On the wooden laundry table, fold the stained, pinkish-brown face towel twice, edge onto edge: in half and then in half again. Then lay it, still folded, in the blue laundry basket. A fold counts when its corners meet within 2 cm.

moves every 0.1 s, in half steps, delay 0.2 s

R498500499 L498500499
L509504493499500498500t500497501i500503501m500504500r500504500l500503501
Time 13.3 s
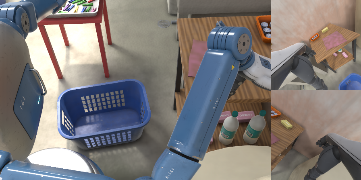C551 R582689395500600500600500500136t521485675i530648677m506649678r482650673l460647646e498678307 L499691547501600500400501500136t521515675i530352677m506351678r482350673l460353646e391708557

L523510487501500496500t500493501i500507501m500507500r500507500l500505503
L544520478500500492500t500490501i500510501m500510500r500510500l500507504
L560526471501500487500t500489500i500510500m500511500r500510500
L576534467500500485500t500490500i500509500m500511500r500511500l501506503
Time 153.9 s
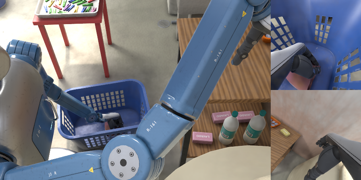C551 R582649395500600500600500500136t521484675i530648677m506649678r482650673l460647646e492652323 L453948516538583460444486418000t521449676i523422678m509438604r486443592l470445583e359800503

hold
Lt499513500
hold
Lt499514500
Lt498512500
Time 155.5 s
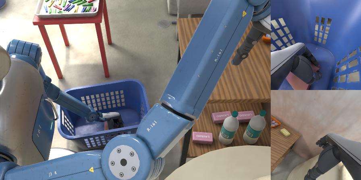C551 R582649395500600500600500500136t521484675i530648677m506649678r482650673l460647646e492652323 L453945515538583460444486418018t519469676i523421678m509438604r486443593l470445583e354800501

L487478506516526504500
L487486506518530503500
L487486506518530503500
L486486508518530505500
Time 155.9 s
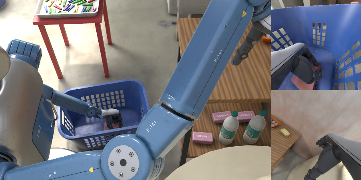C551 R582649395500600500600500500136t521484675i530648677m506649678r482650673l460647646e492652323 L451939517530588463434491425018t519469676i523421678m509438604r486443593l470445583e345799498

L485484506518530505500
L485486506518530505500
L487486506516530506500
L485488506516528506500
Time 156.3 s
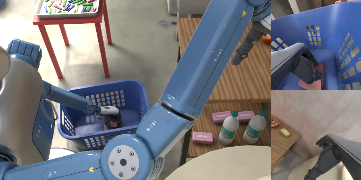C551 R582649395500600500600500500136t521484675i530648677m506649678r482650673l460647646e492652323 L447936519519593470420497440018t519469676i523421678m509438604r486443593l470445583e343795503

L485486506516528506500
L483486505518530505500
L485486506518530505500
L487492504514524505500
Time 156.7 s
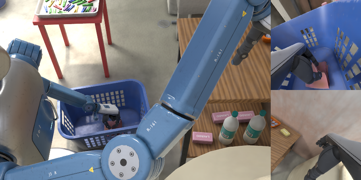C551 R582649395500600500600500500136t521484675i530648677m506649678r482650673l460647646e492652323 L444934520510597479410500457018t519469676i523421678m509438604r486443593l470445583e340792507

L493492504511518503500
L494496502505510503500
hold
L500500500500500500500
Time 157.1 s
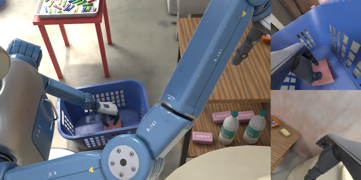C551 R582649395500600500600500500136t521484675i530648677m506649678r482650673l460647646e492652323 L441932522503599489403501474018t519469676i523421678m509438604r486443593l470445583e339789510

hold
hold
L507504496493494496500t502495500i499493500m500500502r500500501l500500501
L514510492487486491500t502492500
